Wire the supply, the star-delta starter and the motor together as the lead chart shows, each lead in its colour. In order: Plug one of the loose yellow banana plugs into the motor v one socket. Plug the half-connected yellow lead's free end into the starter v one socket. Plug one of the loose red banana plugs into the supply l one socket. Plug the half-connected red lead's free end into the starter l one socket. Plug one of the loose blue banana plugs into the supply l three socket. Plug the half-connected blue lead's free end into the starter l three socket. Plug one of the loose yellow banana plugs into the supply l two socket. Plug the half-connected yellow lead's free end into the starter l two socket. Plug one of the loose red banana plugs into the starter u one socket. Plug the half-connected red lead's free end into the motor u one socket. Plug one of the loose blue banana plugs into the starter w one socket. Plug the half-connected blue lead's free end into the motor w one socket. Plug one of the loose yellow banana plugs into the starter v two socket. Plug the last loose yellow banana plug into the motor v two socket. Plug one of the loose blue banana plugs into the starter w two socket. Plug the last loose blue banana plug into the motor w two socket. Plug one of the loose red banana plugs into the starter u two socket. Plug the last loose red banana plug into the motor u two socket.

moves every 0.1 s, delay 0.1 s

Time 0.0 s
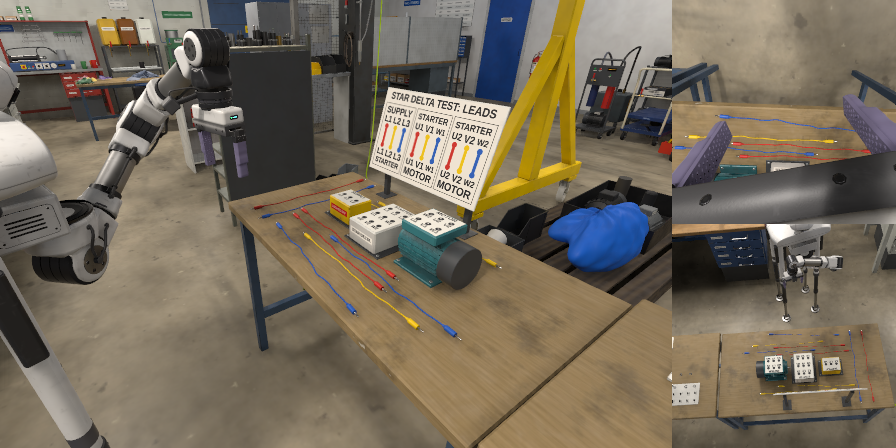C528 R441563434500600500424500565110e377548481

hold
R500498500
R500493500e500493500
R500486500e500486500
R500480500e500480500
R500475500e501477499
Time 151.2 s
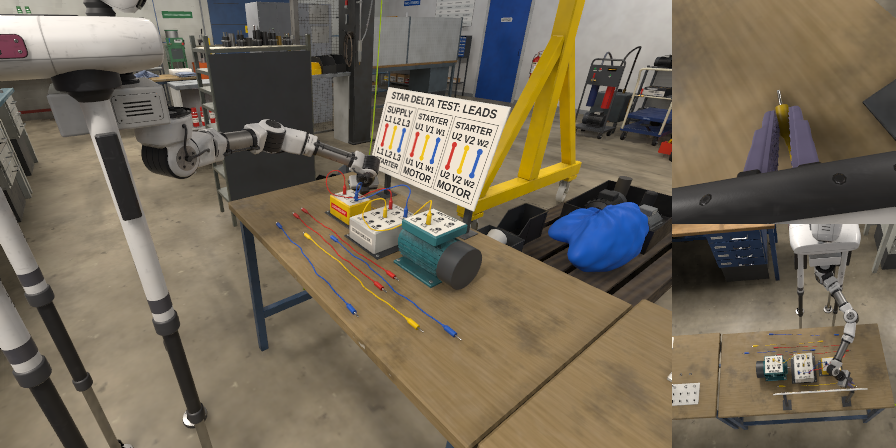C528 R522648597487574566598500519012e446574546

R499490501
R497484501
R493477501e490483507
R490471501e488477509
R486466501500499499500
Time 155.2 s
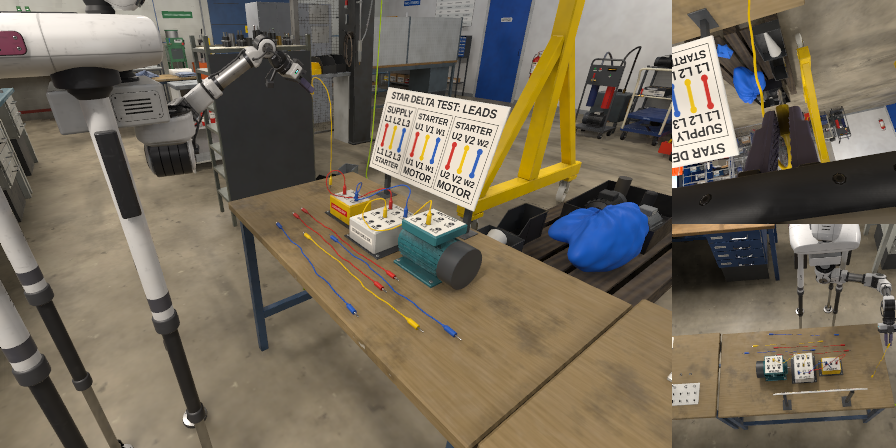C528 R478548612562566541446499584012e372558557

R515515472
R515521469
R515528466
R515534463e495513499
R515539462e496515500
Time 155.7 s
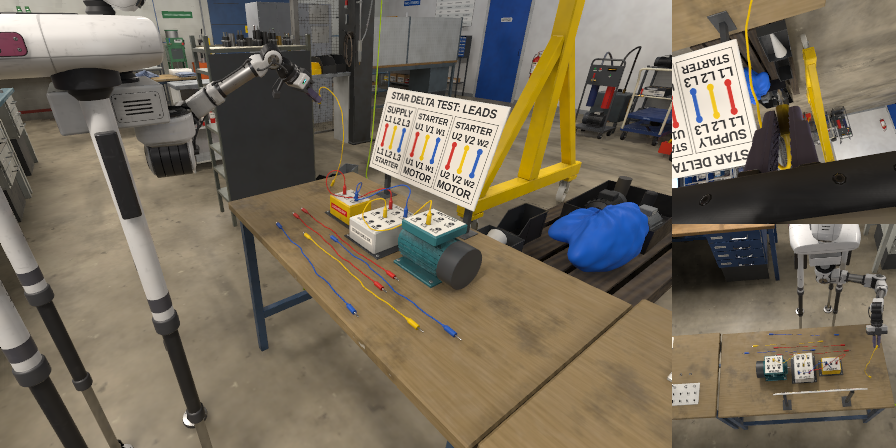C528 R486559597562566541446499584012e371563556

R515542462
R515543462
R514542462
R514540463e507518500
R515540464e510516501
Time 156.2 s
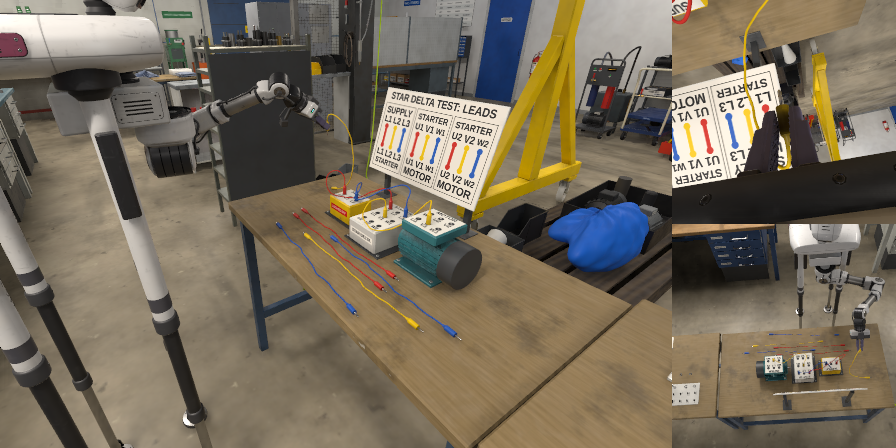C528 R493579578562566541446499584012e372573557

R515540464e512518501
R515542464e515521501
R518537465
R520534466
R522530469
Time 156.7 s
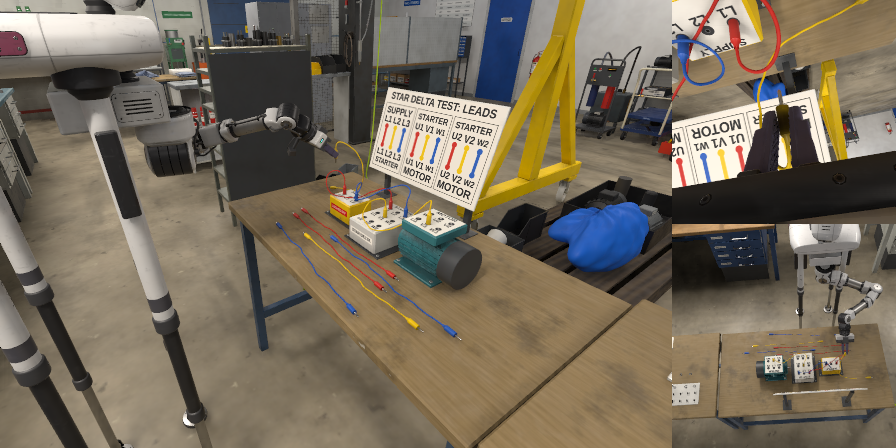C528 R501599560562566541446499584012e381583557

R522527474e528512501
R521525480e524509501
R518522486
R511514492
hold
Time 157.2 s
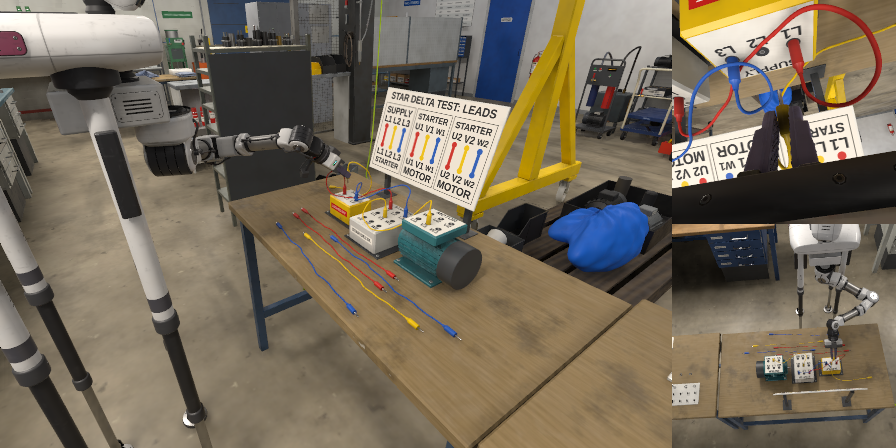C528 R511612549562567541446499584012e392589557

R500500500
hold
hold
hold
R500501500
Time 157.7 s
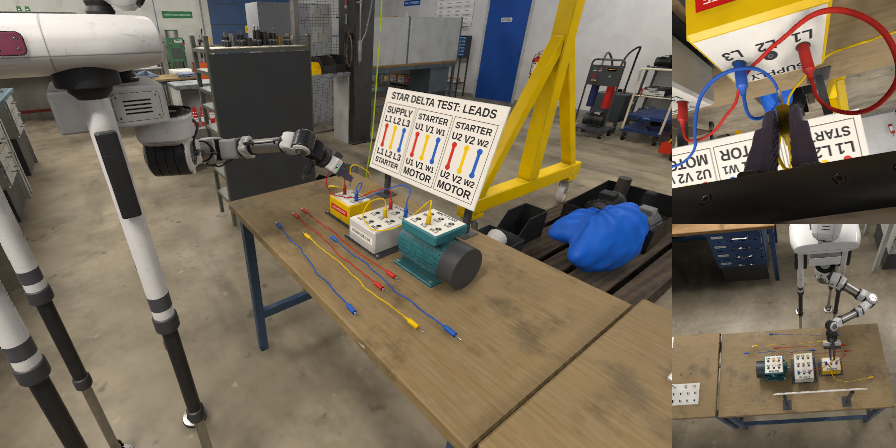C528 R511613549562567541446499584012e392589557

R501508499
R502515498
R502517499
R501514500
R500510500
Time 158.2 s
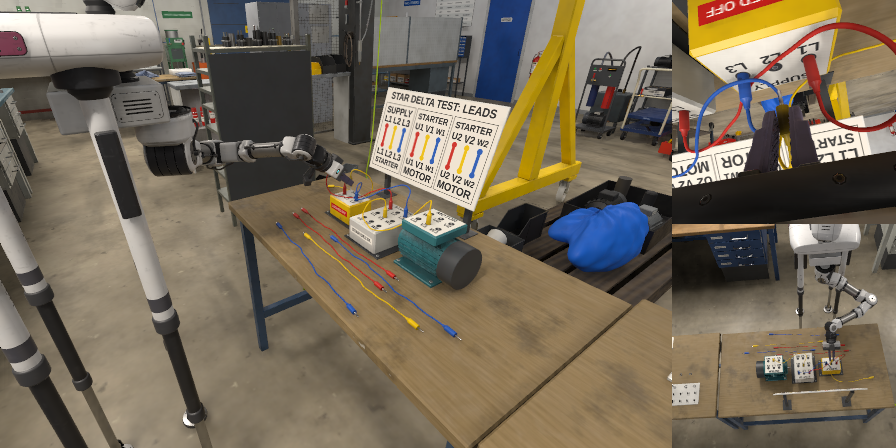C528 R512618548562567541446499584012e392592556

R500507500
R500503500
hold
hold
hold
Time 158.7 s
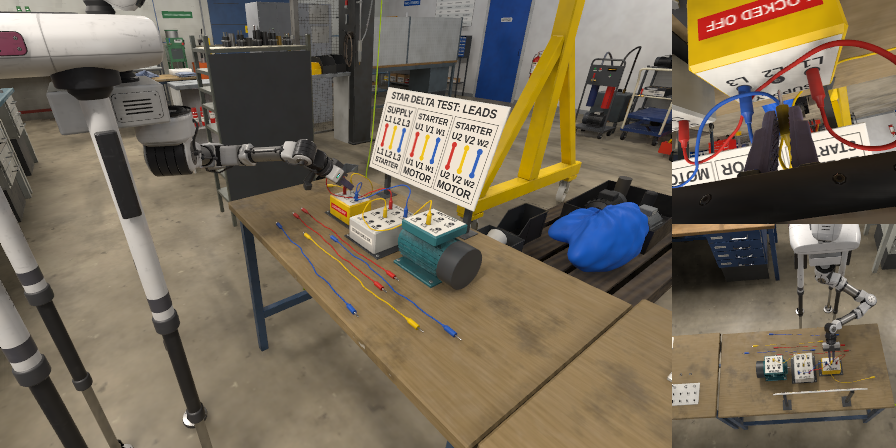C528 R512620548562567541446499584012e392594556

hold
hold
hold
hold
R500501500
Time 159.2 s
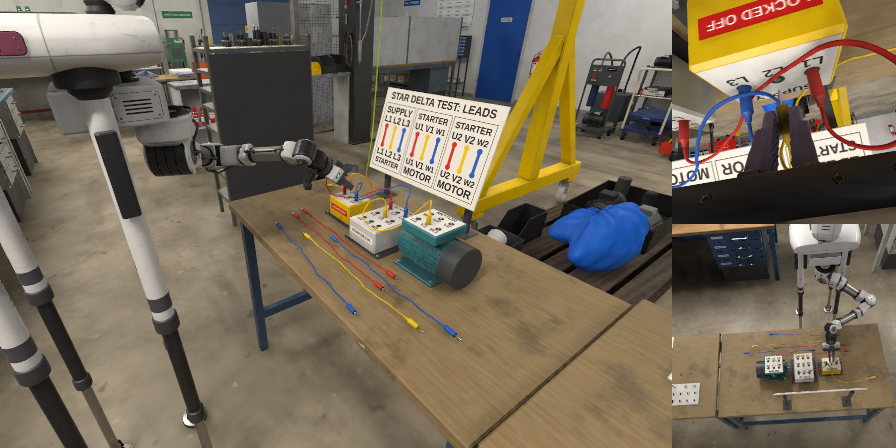C528 R512620548562567541446499584012e392594556

R499502499
R499503499
R499504500
R500504500
R500505500
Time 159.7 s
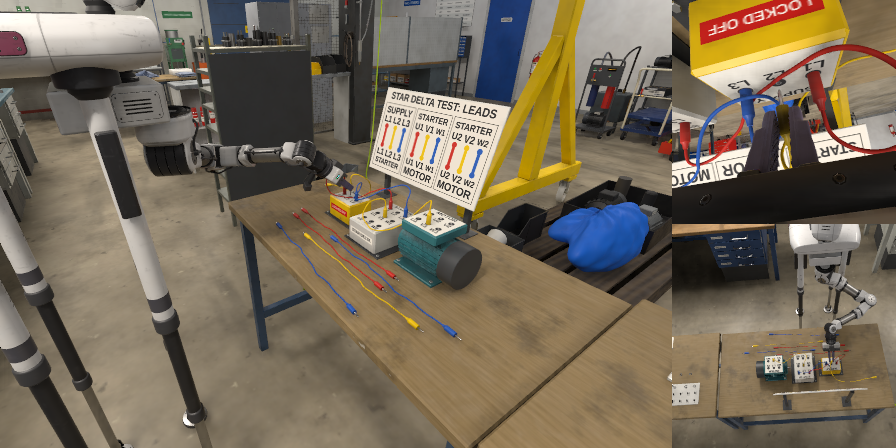C528 R512621548562566541446499584012e391595555

R500506499e500500500
R499507499
R500506500
R500506500
R499508500
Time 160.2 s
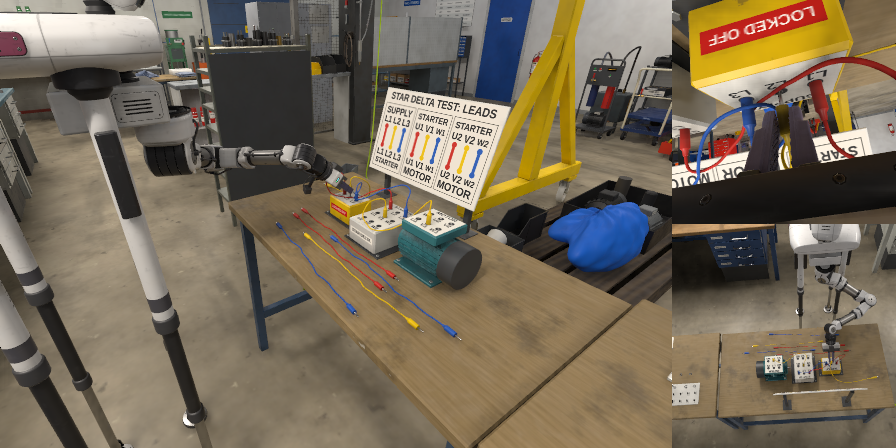C528 R512624548563566542446499584012e391595555

R499507499
R500508499
R500508499
R500508499
R500510499
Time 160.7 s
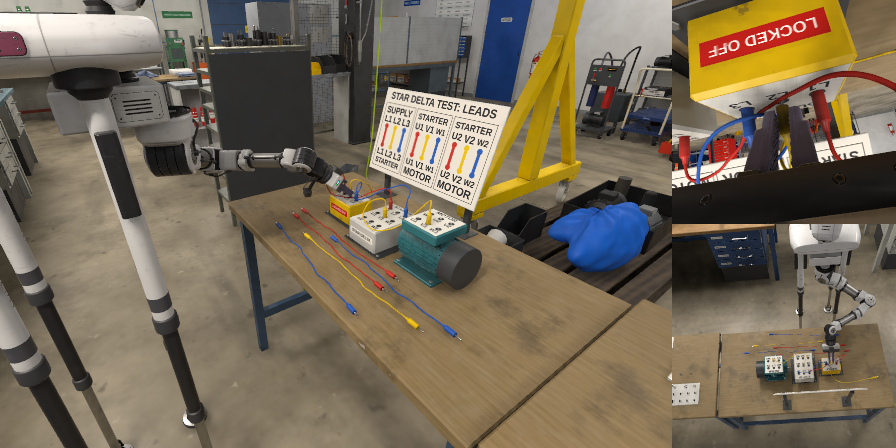C528 R512626548563565542446498584012e390597554

R500512499
R500512499
hold
R500509499
R500507499
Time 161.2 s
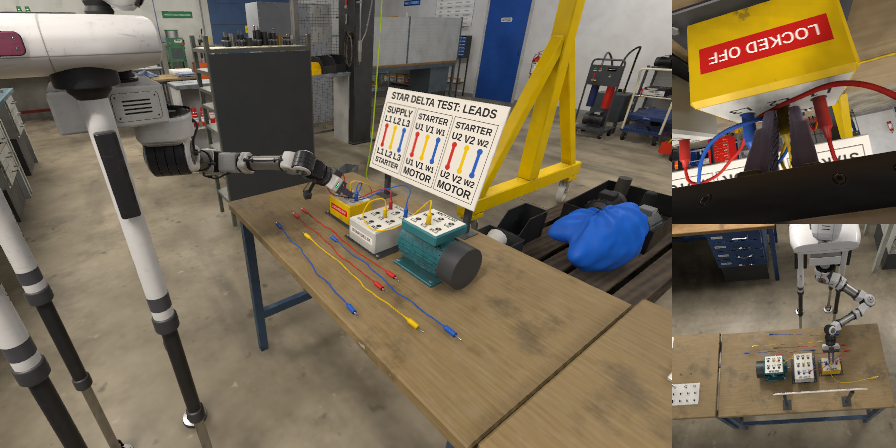C528 R512627548564565542446499584012e390598554

R500504499
R500502499
R500500499
R500498500
R500497500
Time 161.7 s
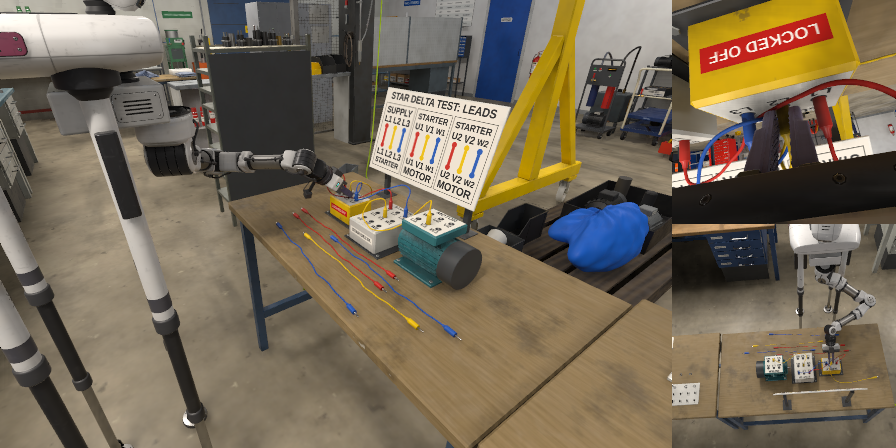C528 R512627548562566541446499584012e390598554

Re501496501
R499498500
hold
hold
R500500500500500500500
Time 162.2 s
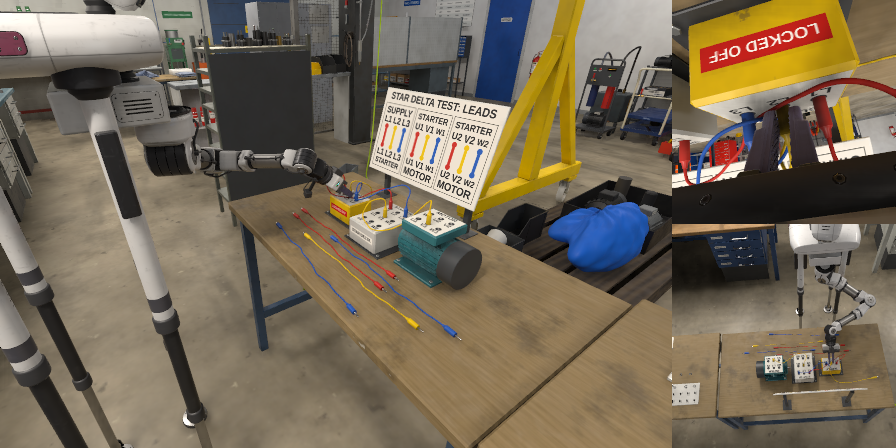C528 R512627548562567541446499584012e390597554

hold
hold
hold
R500500500500500500515
R500500500500500500509
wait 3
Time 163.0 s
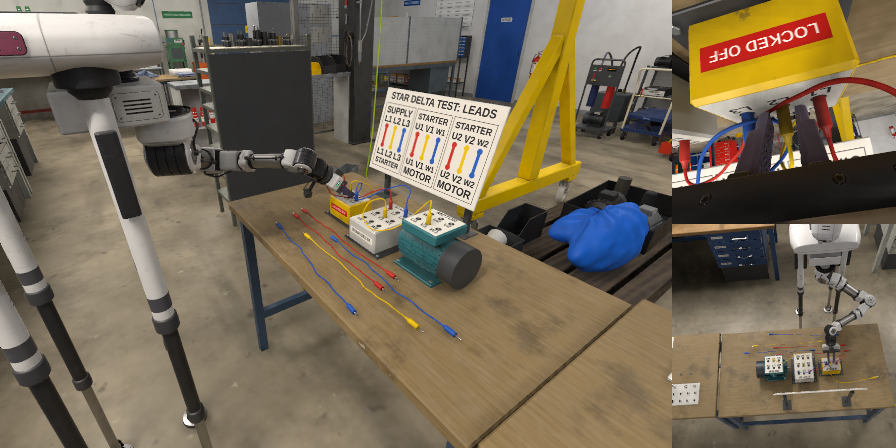C528 R512627548562567541446499584023e390597554

hold
R499499500
R498497499
R497493498
R494488496
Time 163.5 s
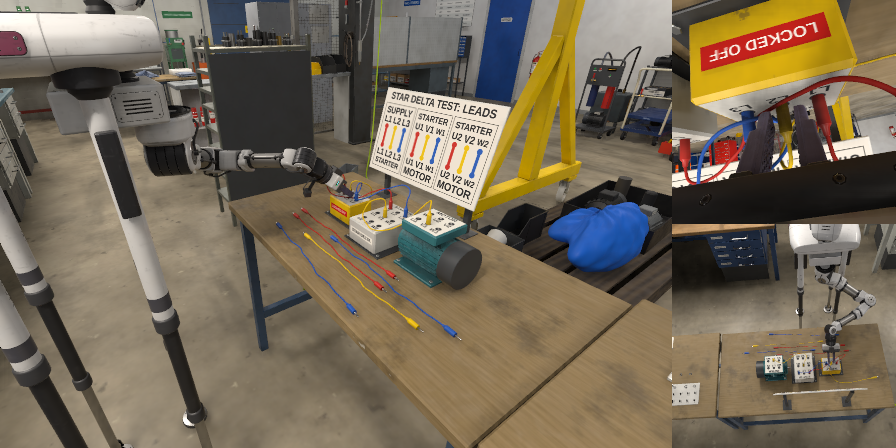C528 R511626548562567541446499584021e390596554

R489483493
R483477489
R479471487e489486503
R477465487e489481504
R477463487501501502500e492477505
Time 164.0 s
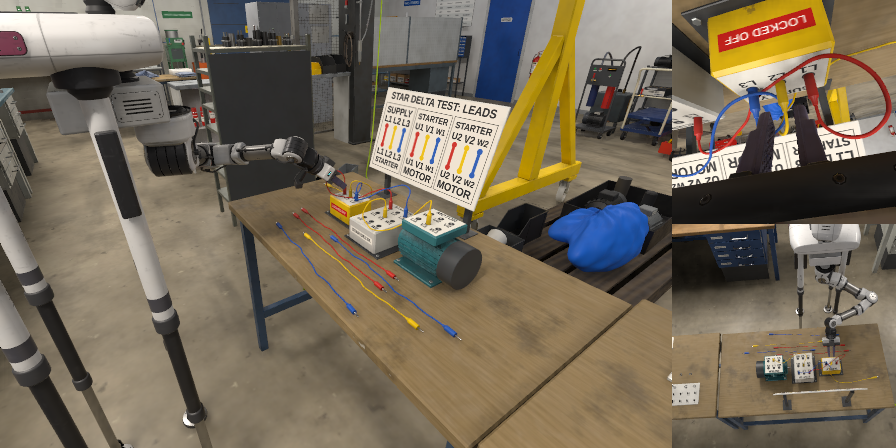C528 R503613543562567541446499584021e385591556

R479465491501503505500e493473506
R482470496502506510500
R487476505503509515500
R491482512504512519500
R495488521504514522500
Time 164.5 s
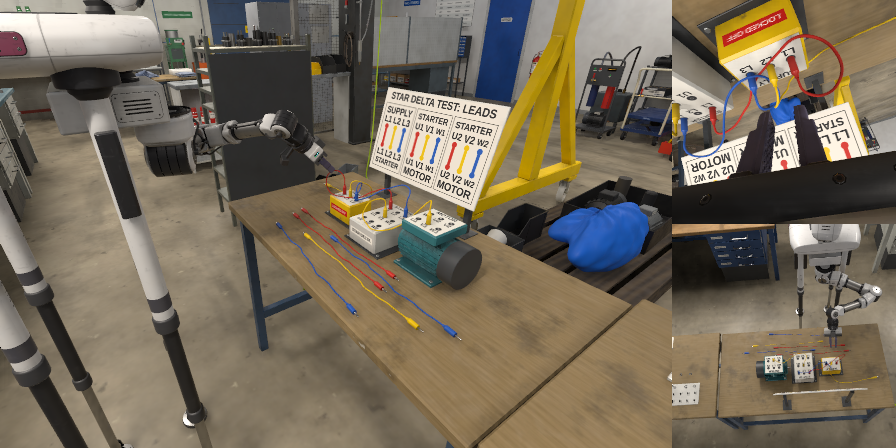C528 R494599543553576537458485590021e384575559

R496492526504516525500
R496495530505516526500
R496497531505517526540
R496501533505517526540
R496503534505517526540
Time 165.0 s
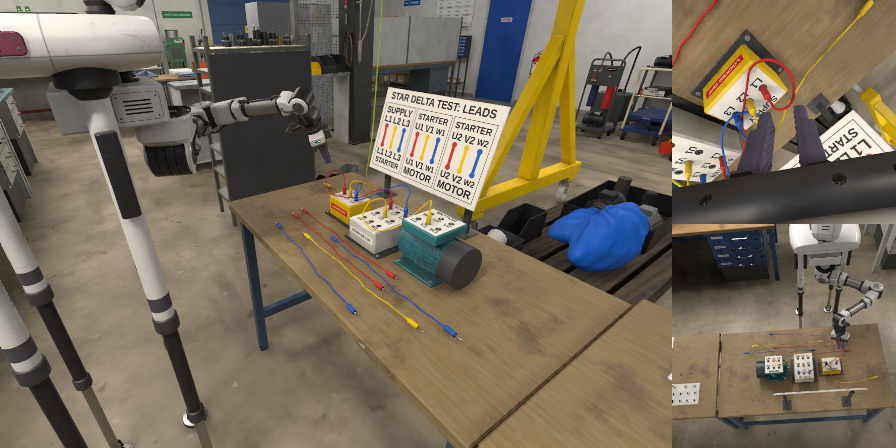C528 R492597557526591533496467594021e391558560

R495505537506516527540e525474498
R494506539506516527540e526476497
R494508541506517526540e525482497
R494510542505517526540e525489497
R496514543505517526536e529492496
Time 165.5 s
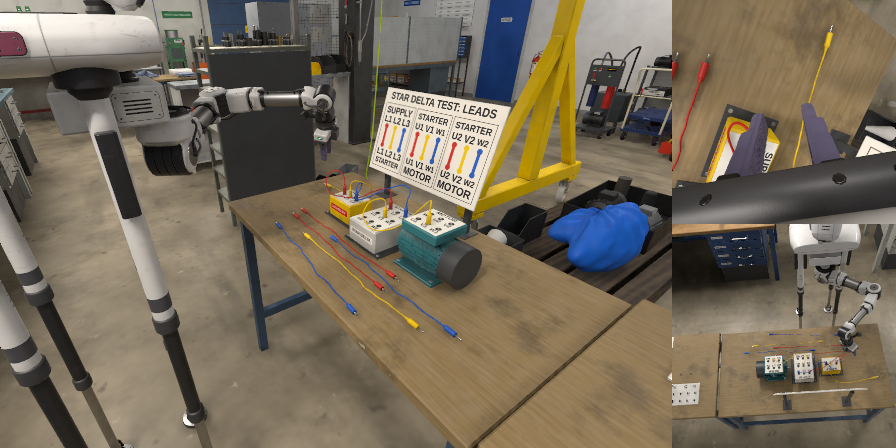C528 R490601577493592539539467586049e404549559

R498519544506517526500e533498496
R501524544506517526500e535503495
R503529542506517526500e537508494
R506534539506516524500e539515493
R508537534505515522500e537520492
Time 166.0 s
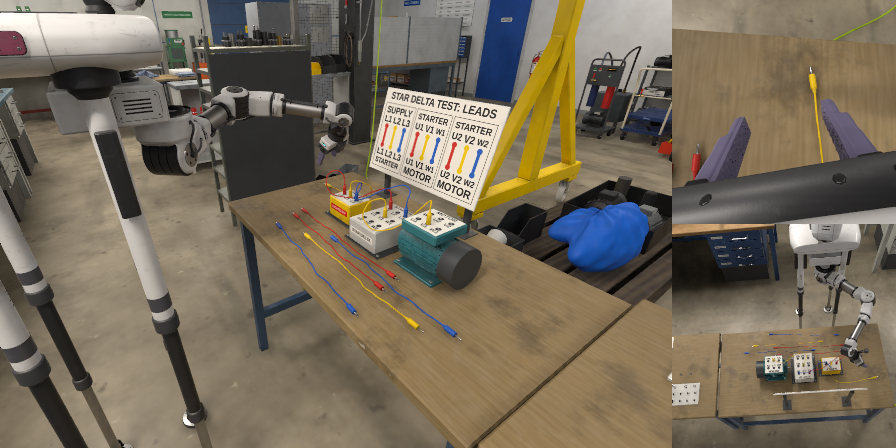C528 R490613599467579552572485567070e422551556

R508538527504512518500e533523492
R508536520504510514500e527522492
R506532511503506508500
R503527505502504504500
R501519501
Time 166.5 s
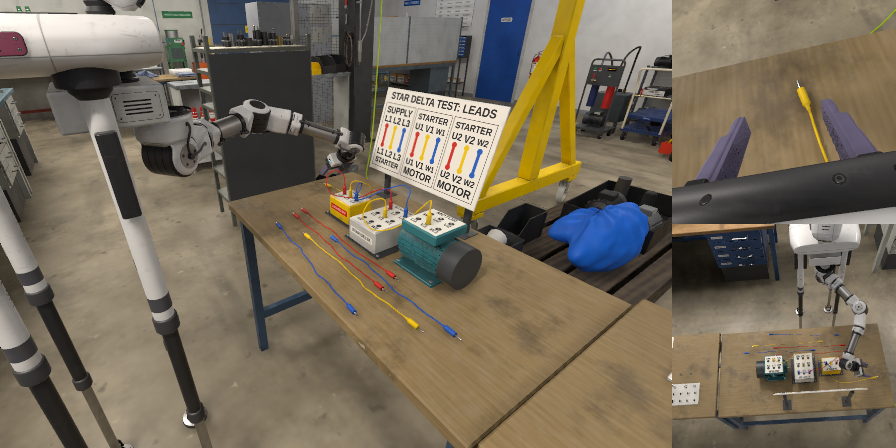C528 R494629607459568561583499556070e434561552

R500512500
R501505499
hold
hold
hold
R500502502500499500460
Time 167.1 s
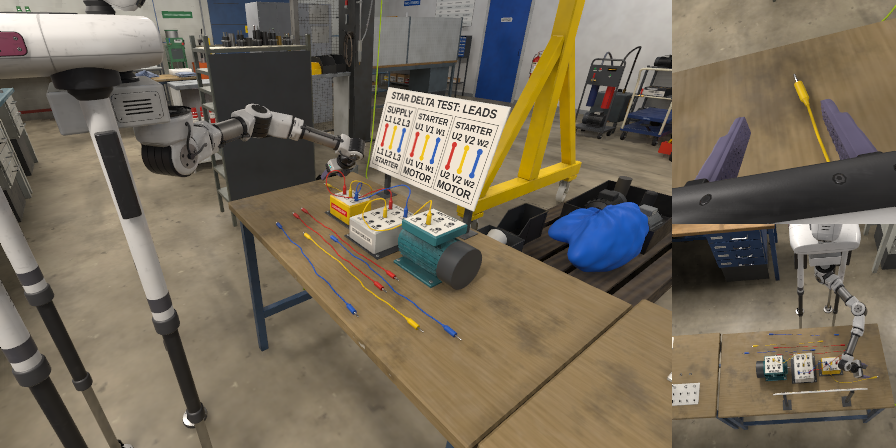C528 R494632607459567562583499555070e434563552

R500503506500498500460
R499506511500497500460
R498508515500495501500
R496510519500494501465
R496511521500493500500
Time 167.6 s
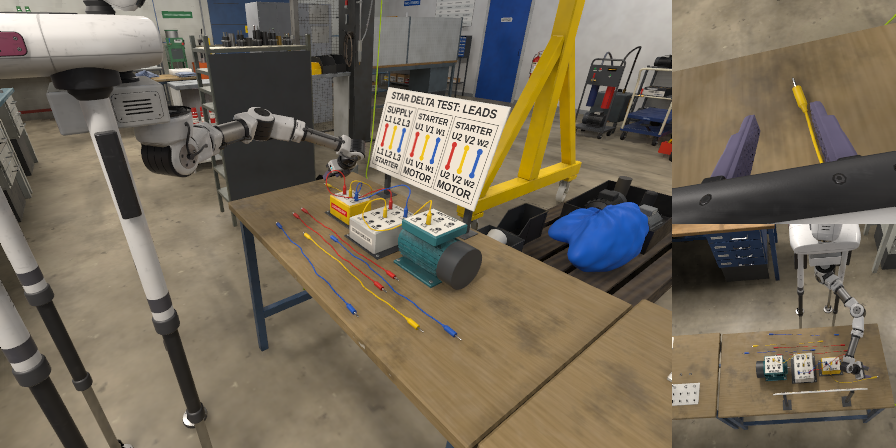C528 R493635612455567559580500560037e439568550

R495511521500493500500
R496511518500494500500
R497513514500496500500
R498515510500497500500
R499516505
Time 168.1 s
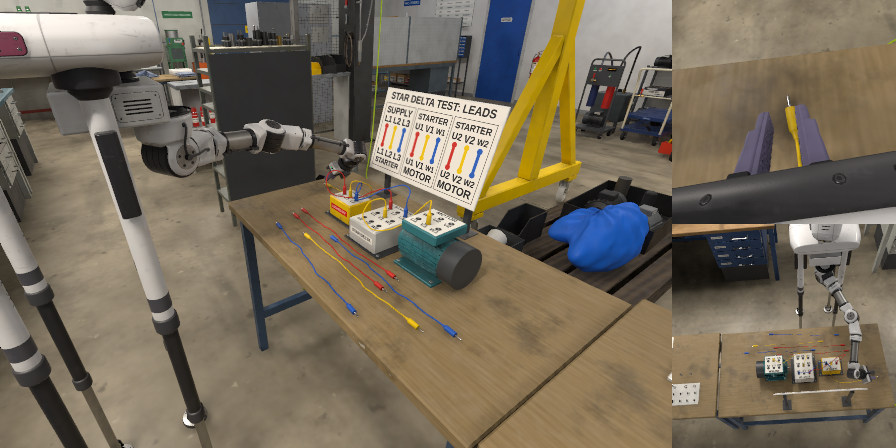C528 R491641621449567554573501568023e447577544

R500514501
R500512500
R501509500
R501507500
R501504500
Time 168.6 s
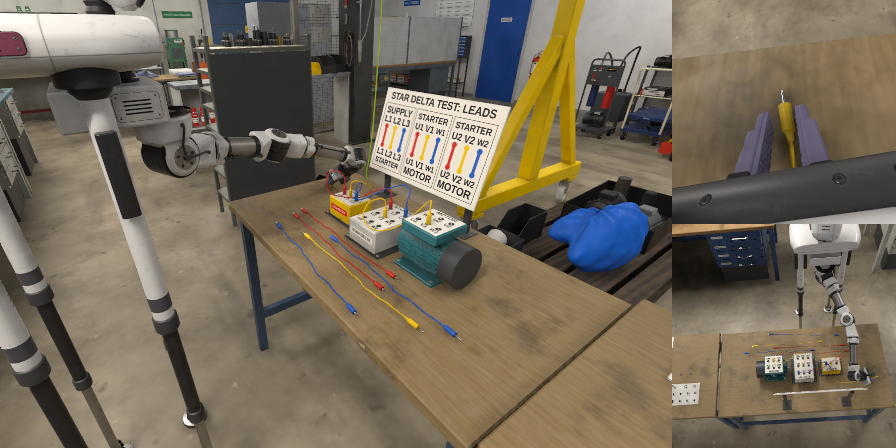C528 R491647622449567554573501569023e450581541

hold
hold
hold
R500500500500500500477
hold
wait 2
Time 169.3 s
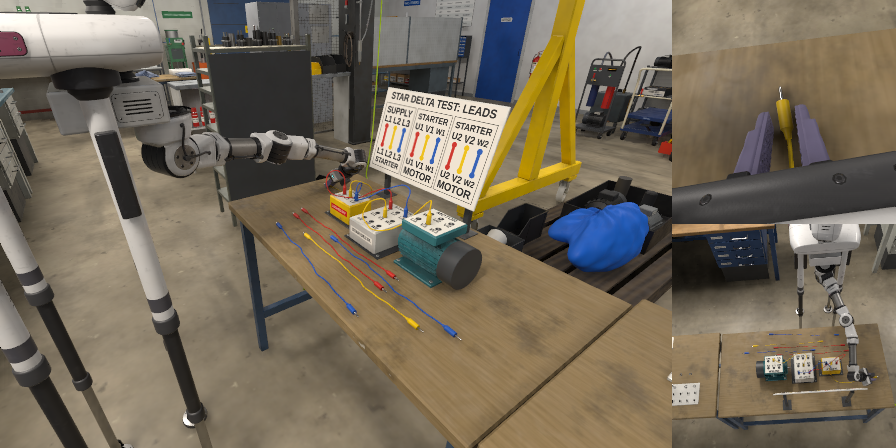C528 R491648622449567554573501569012e450582541

hold
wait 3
R500498500
R500494500
R500488501
R500483501
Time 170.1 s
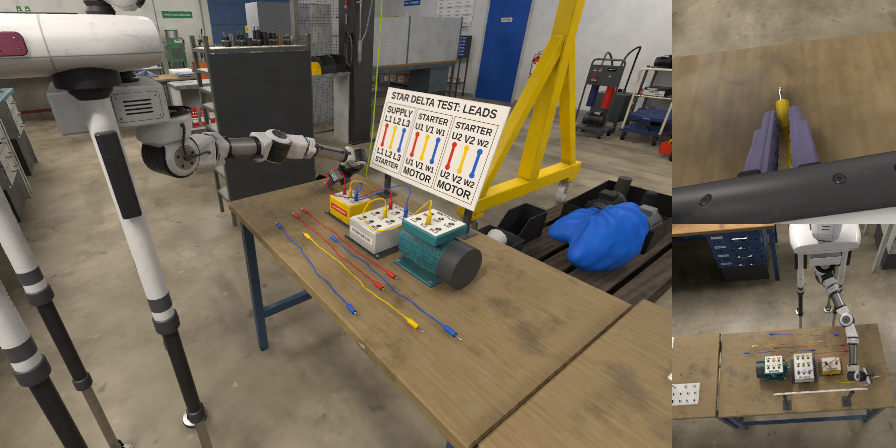C528 R491646622449567554573500568012e449580542

R501475498500499498500e491477510
R502467494500497496500e486472513
R502459485499494492500e479465517
R504458476498492487500
R507455465498489482500
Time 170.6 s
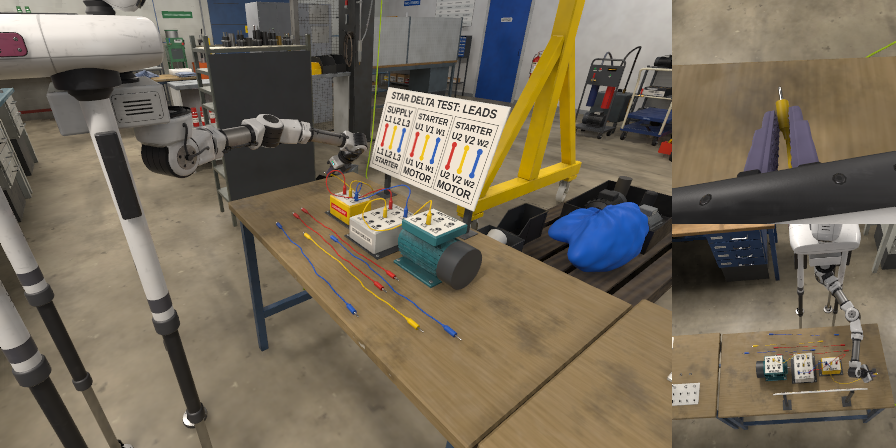C528 R492629617453573550568493573012e440566549

R510456456497485478500
R516457449497483476500e470471510
R521461446496483475500e475477507
R524465444496483475500e479484505
R525468443496482474500e481491505
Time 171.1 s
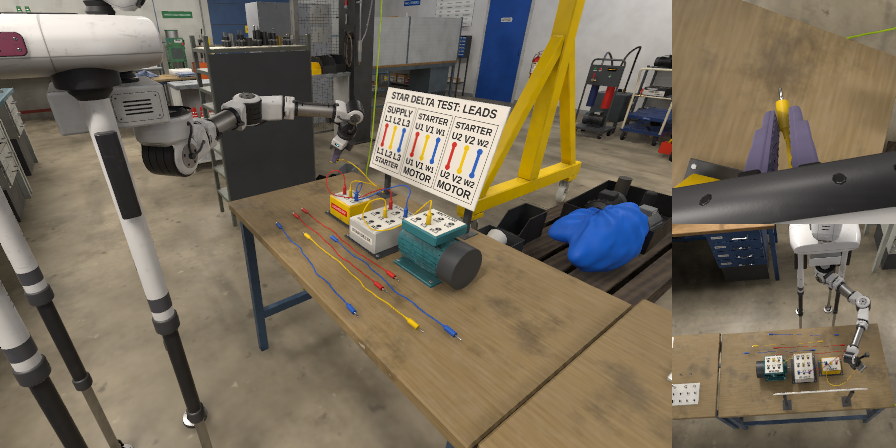C528 R500608592476590537539474588012e426552555

R527472442496483474500e485495504
R530475442496483474500e490499503
R532477440497483475500e496500501
R533479438497483475500e501502500
R533482437497484475500e503505500
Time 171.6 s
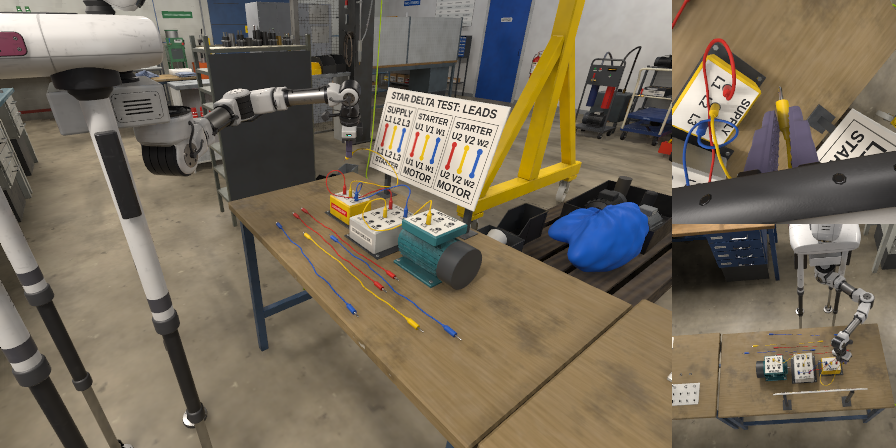C528 R515595562507595530499470595012e421551556

R532486438496484475500e508507499
R532492437496484475500e511508498
R532498438497484475500
R533504439497485475500
R533508442497485476500
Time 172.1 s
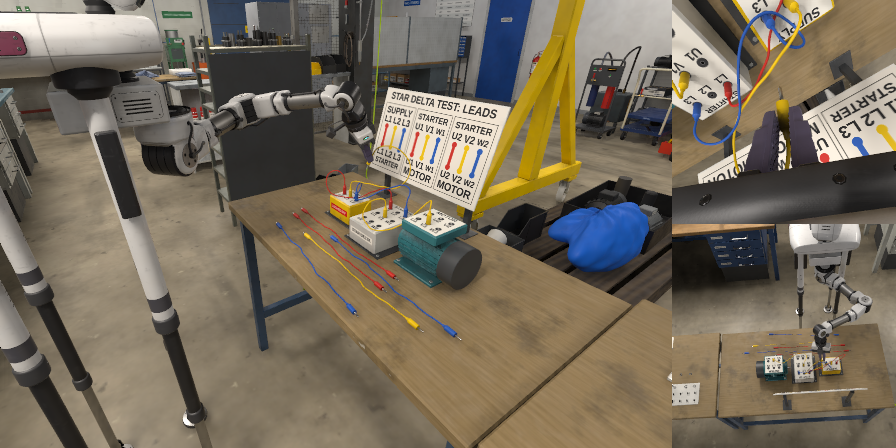C528 R530592531539587532462484591012e429556554

R532514451497487479500e531516488
R532518463498489483500e530516487
R529521479499492487500e523515489
R525522491499494491500
R519520502
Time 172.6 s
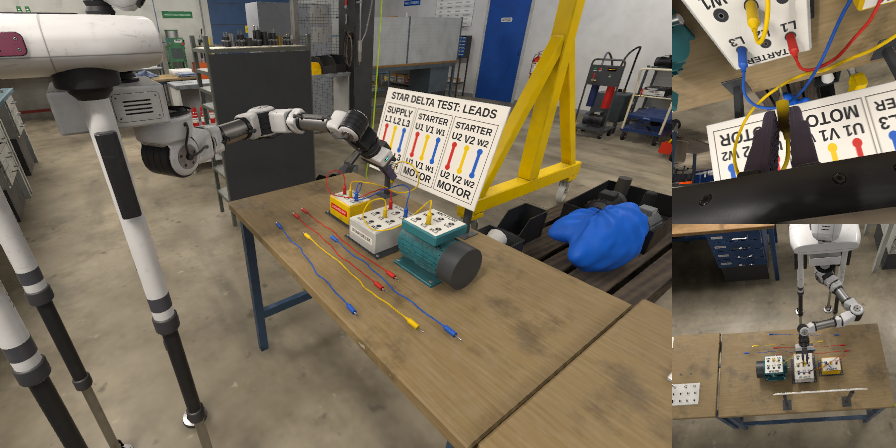C528 R545601515555575537444500583012e442564548

R514515507
R508512505
R504508502
R502504501
hold
